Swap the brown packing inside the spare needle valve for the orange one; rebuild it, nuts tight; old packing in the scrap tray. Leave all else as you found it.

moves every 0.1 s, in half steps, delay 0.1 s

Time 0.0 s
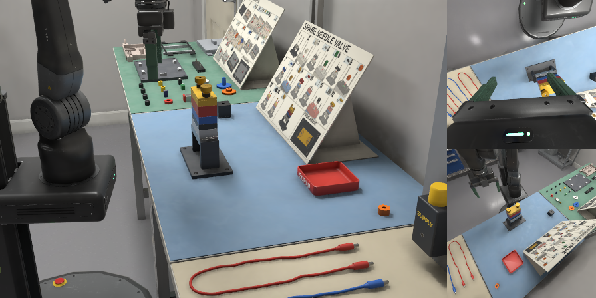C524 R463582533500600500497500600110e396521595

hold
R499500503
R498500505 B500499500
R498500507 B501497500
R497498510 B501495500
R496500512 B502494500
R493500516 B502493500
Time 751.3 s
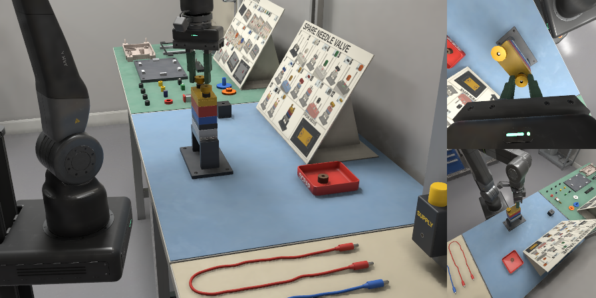C524 R485600569501600499405501530026e405521528

R500500500
hold
hold
R500500500500500500497
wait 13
R500500500500510500500
R500500500500540500500
R500500500500566500500
R500500500500578500500
R500500500500580500500
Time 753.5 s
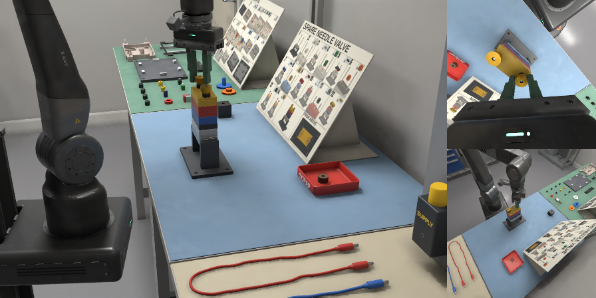C524 R485600569501600499416501554026e405521528

R500500500500580500500
R500500500500580500500
R500500500500578500500
R500500500500578500500
R500500500500580500500
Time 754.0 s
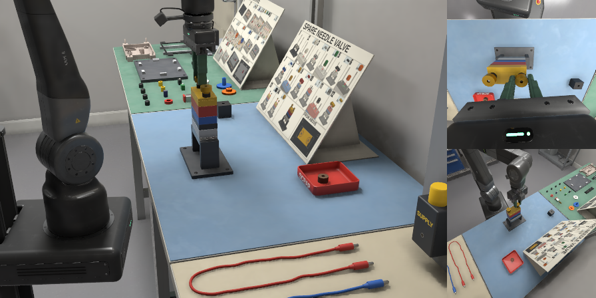C524 R485600569500600499475501597026e406521528

R500500500500580500500
R500500500500580500500
R500500500500580500500
R500500500499580498500
R500500500499580498500
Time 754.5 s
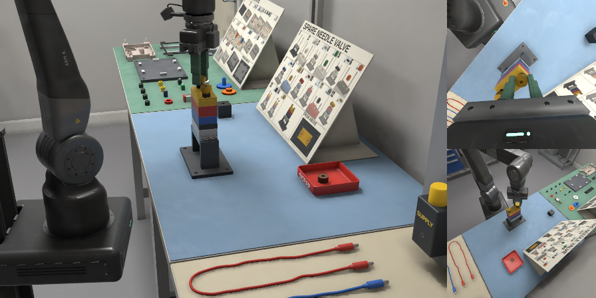C524 R485600569499600499548501588026e406521528

R500500500500578500500
R500500500500578500500
R500500500500580500500
R500500500500580500500
R500500500500580500500
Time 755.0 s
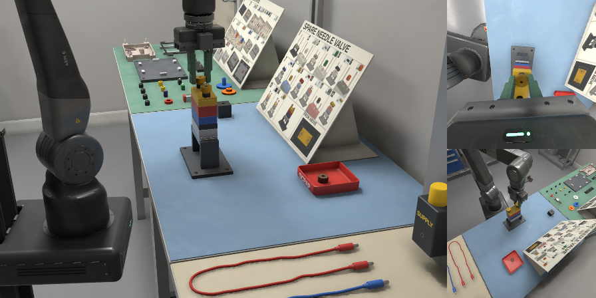C524 R485600569499600499595501532026e406521529

R500500500500580500500
R500500500500570500500
R500500500500540500500
hold
hold
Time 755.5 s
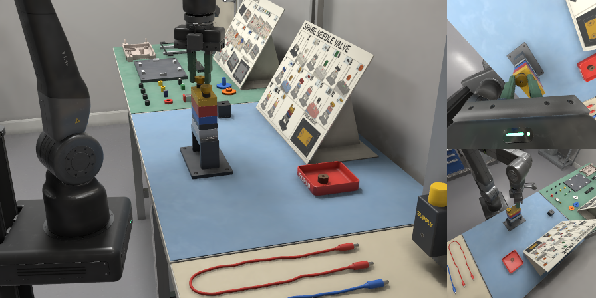C524 R485600569499600500595501470026e406521528

R500500500500500500515
hold
hold
hold
hold
hold
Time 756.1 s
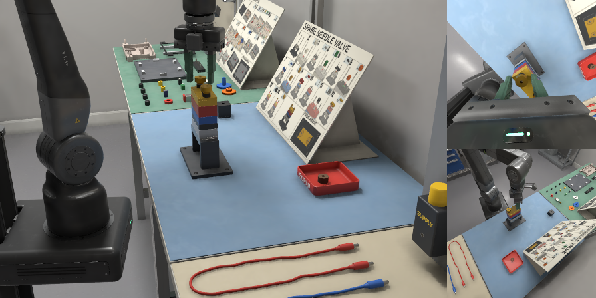C524 R486600569499600500595501470041e406521529

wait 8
R499498498500500500497
hold
R502500499
R502500499500500500497
R500500500
R500500500500500500497
hold
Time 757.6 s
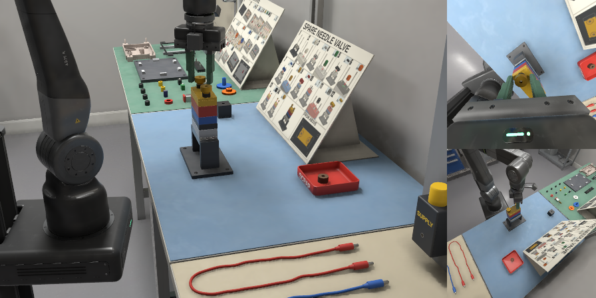C524 R486600569499600500595501470035e406521529

R499500498500500500497
hold
R500500500500500500497
R500500500
R500500500502500499497
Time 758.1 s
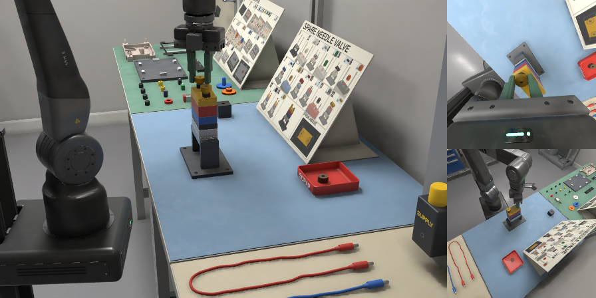C524 R485600569499600500595501470027e406521529

hold
R500500500500500500497
hold
hold
R500500500500500500497
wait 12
R500500500500500500515
hold
hold
hold
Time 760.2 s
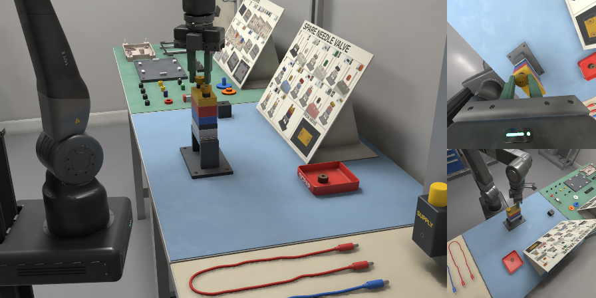C524 R485600569499600500595501470026e406521528

hold
hold
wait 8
R500500500500492500500
R499500498500470500500
R499500498500448500500
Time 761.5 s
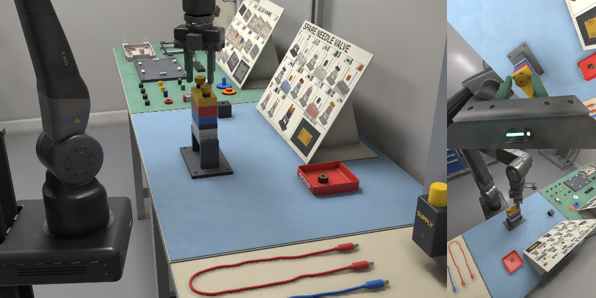C524 R485600569499600500596501472041e406521528

R500498500502440499500
R500498500502438499500
R502500499500438500500
R500500500500438500500
R500500500500438500500
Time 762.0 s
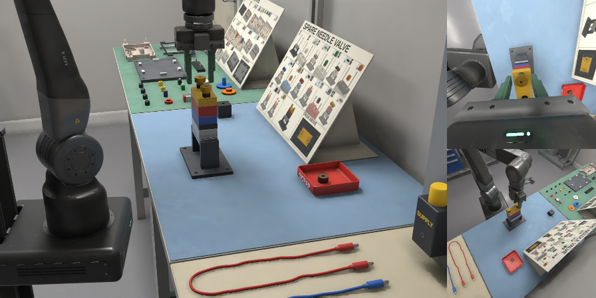C524 R485600569499600500597501525041e406521528

R499500498502438499500
R499500498503440501500
R499500498500440500500
R500500500500438500500
R500500500500438500500
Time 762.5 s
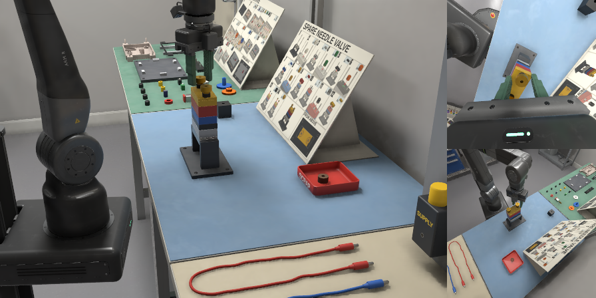C524 R485600569499600500567500574041e406521528

R500500500502438499500
R500500500502438499500
R499498498500440500500
R501498497500440500500
R500500500500438500500
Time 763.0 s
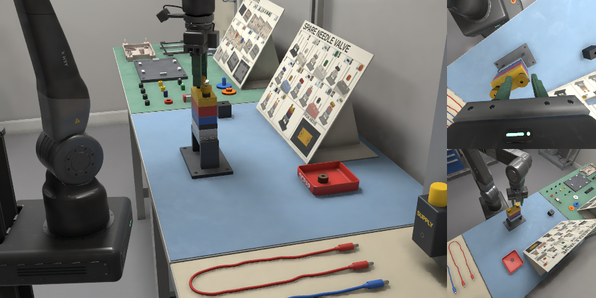C524 R485600569499600500515500599041e406521528

R500500500500438500500
R500500500502438499500
R500500500502438499500
R499500498500440500500
R502500499500440500500
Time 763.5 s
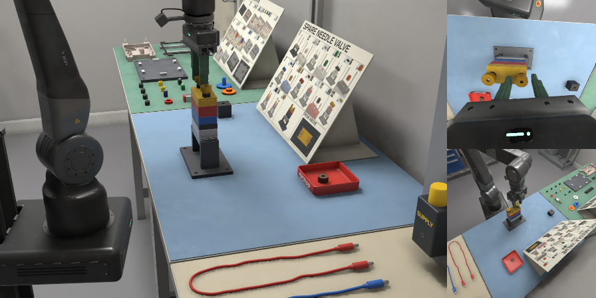C524 R485600569499600501458499591041e405521528

R502500499500438500500
R500500500500438500500
R497498499502438499500
R499500498502438499500
R500500500500446500500
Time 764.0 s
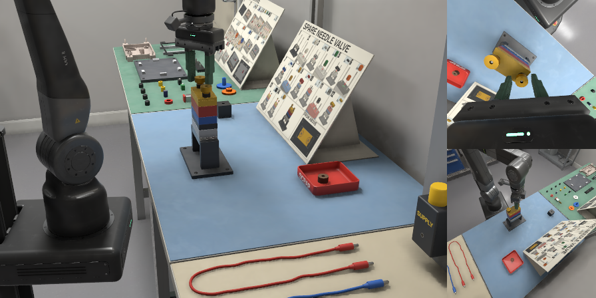C524 R485600569499600500415499553041e406521528

R500500500500470500500
hold
hold
hold
hold
hold
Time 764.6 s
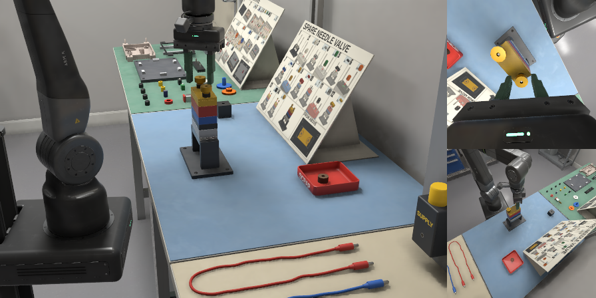C524 R485600569499600501405499530041e405521528

hold
R501500502500500500497
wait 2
R499498498500500500497
hold
R500500500500500500497
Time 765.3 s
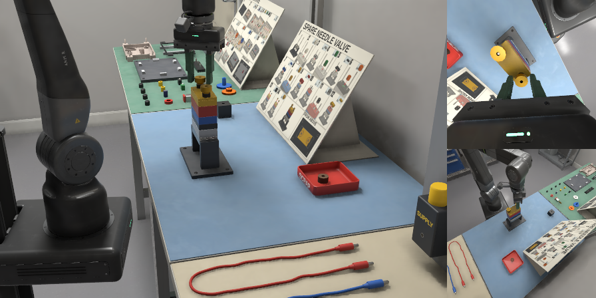C524 R485600569499600500405499530036e406521528

hold
R500500500500500500497
hold
R499500498500500500497
hold
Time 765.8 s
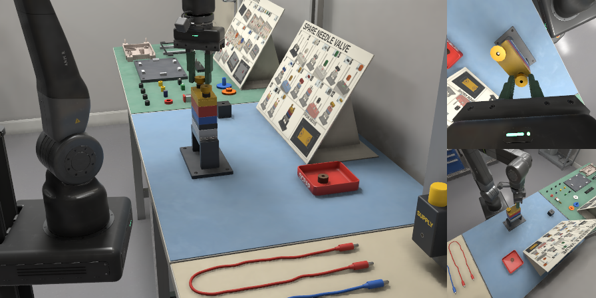C524 R485600569499600500405499530027e406521528

R499500498500500500497
hold
R499500498500500500497
hold
hold
R500500500500500500497
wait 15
R500500500500504500500
R500500500500516500500
R500500500500526500500
R500500500500530500500
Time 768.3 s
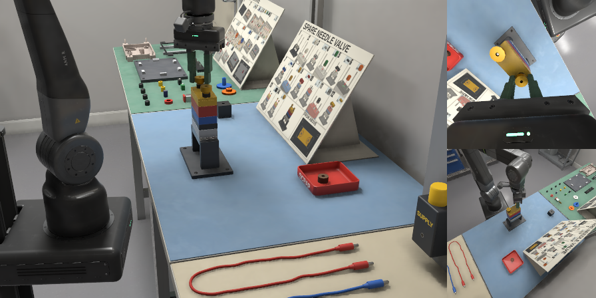C524 R485600569499600500406499535026e406521528

R500500500500530500500
R500500500500530500500
R500500500500532500500
R500500500498532501500
R500500500498530501500
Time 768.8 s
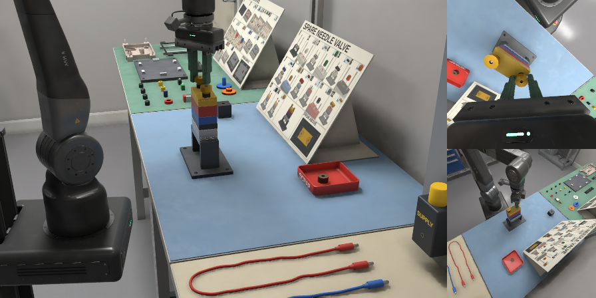C524 R485600569499600501420499560026e406521528

R500500500500530500500
R500500500500532500500
R500500500500532500500
R500500500500530500500
R500500500500530500500
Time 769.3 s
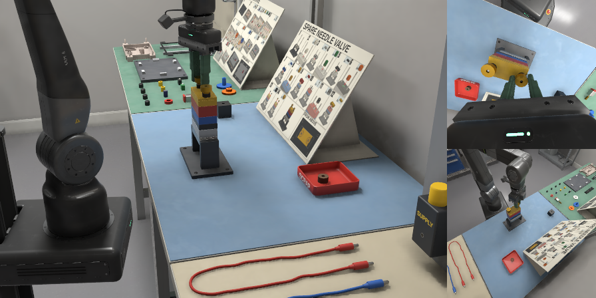C524 R485600569499600500441499581026e406521528

R500500500500530500500
R500500500500530500500
R500500500500530500500
R500500500500530500500
R500500500500528500500
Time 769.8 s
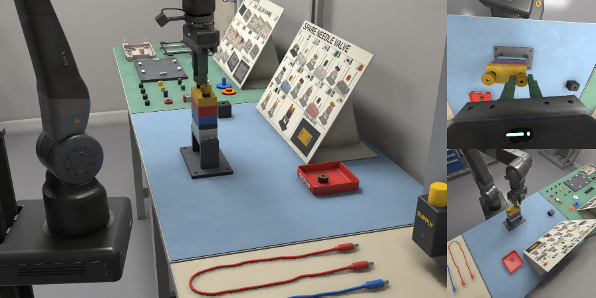C524 R485600569499600501466499594026e406521528

hold
R500500500500504500500
hold
hold
R500500500500510500500
R500500500498538501500
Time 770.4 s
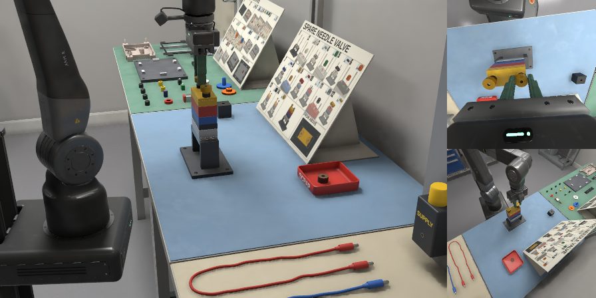C524 R485600569499600501478499598026e406521528

R500500500498562501500
R500500500500572500500
R500500500500574500500
R500500500498574501500
R500500500498574501500
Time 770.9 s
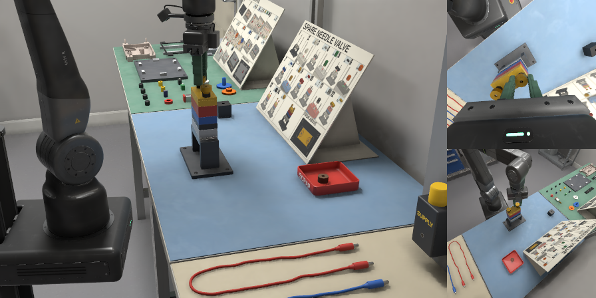C524 R485600569499600500531500595026e406521528

R500500500500574500500
R500500500500574500500
R500500500498574501500
R500500500498574501500
R500500500500574500500
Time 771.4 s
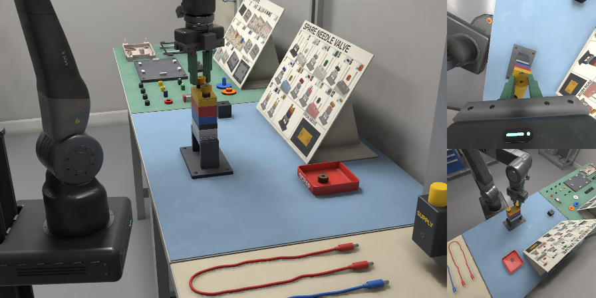C524 R485600569499600500585501553026e406521528

R500500500500574500500
R500500500498574501500
R500500500498574501500
R500500500500566500500
R500500500500538500500
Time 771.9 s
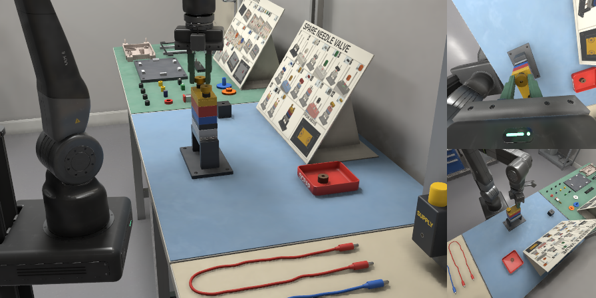C524 R485600569499600500599501486026e406521528

hold
hold
R500500500500500500515
hold
hold
hold
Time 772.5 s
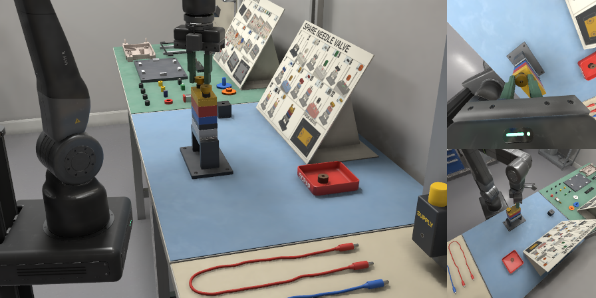C524 R485600569499600500595501469027e406521528

hold
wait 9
R500500500500492500500
R500500500500470500500
R499500498500448500500
R499498498502440499500
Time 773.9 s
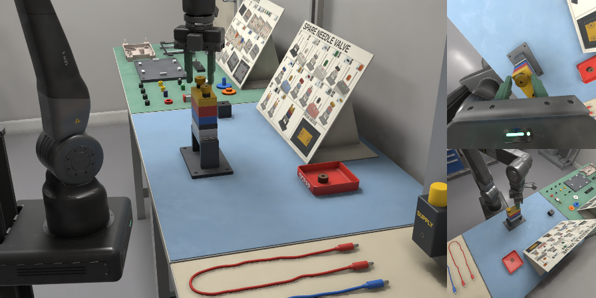C524 R485600569499600500598501479041e406521528

R500498500502438499500
R500500500500438500500
R502500499500438500500
R500500500500438500500
R500500500502438499500
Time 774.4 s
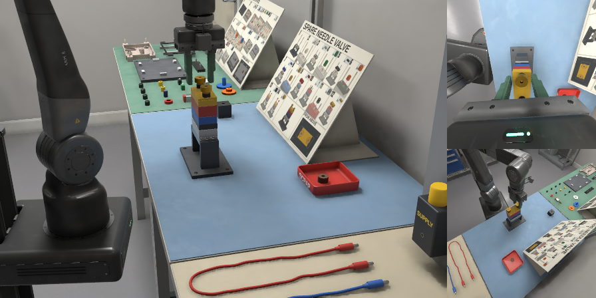C524 R485600569499600500593501536041e406521528

R500500500502440499500
R499500498500440500500
R499500498500438500500
R500500500501438502500
R500500500500438500500
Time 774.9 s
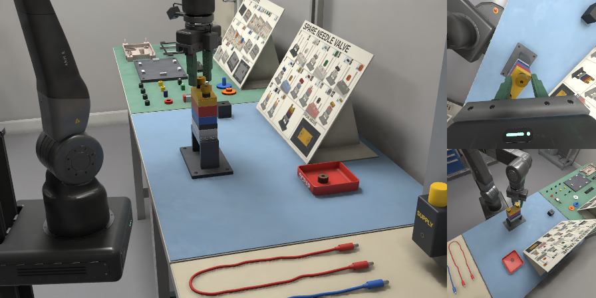C524 R485600569499600500558500581041e406521528

R500500500502438499500
R500498500502440499500
R502498499500440500500
R502500499500438500500
R500500500500438500500
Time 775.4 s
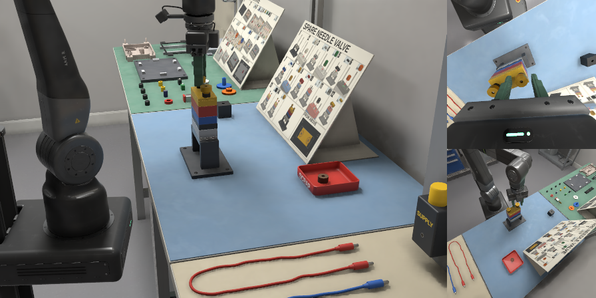C524 R485600569499600500504500600041e406521528

R499500498500438500500
R499500498502438499500
R499500498502440499500
R500500500500440500500
R500500500500438500500
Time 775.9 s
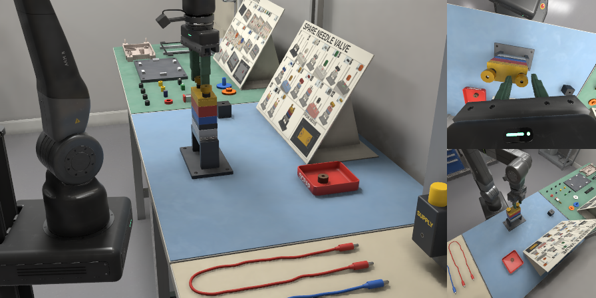C524 R485600569499600501448499586041e406521528

R500500500500438500500
R499498498502438499500
R500498500502438499500
R500500500500446500500
R500500500500470500500
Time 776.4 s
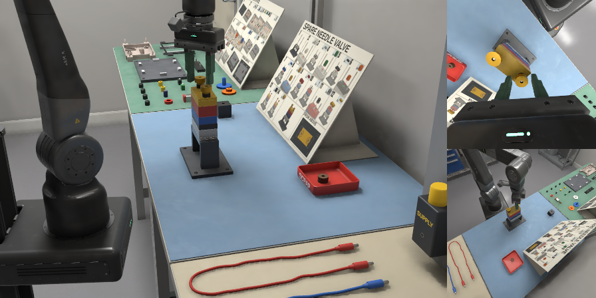C524 R485600569499600501410499543041e406521528

hold
R499500498500500500500
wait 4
R500500500500500500497
hold
hold
hold
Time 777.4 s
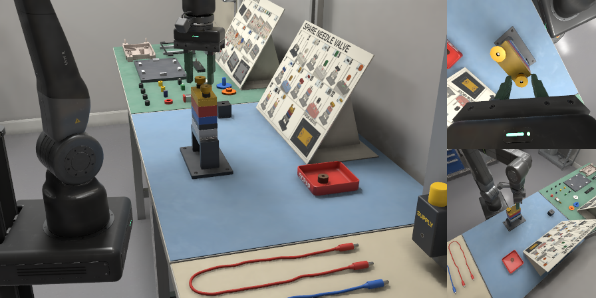C524 R485600569499600500405499531041e406521528

R500498500500500500497
hold
R500500500500500500497
hold
R499500498500500500497
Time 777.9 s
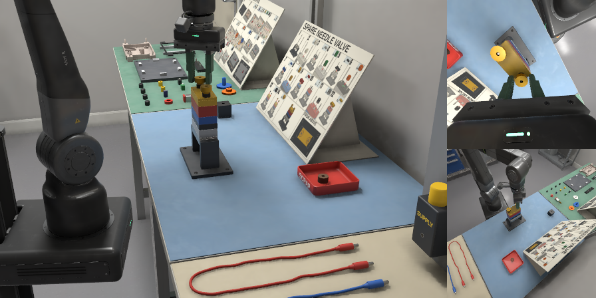C524 R485600569499600500405499530032e406521528

hold
R499500498500500500497
R500500500
R500500500500500500497
hold
R500500500500500500497
hold
hold
hold
hold
hold
hold
hold
R500500500500500500497
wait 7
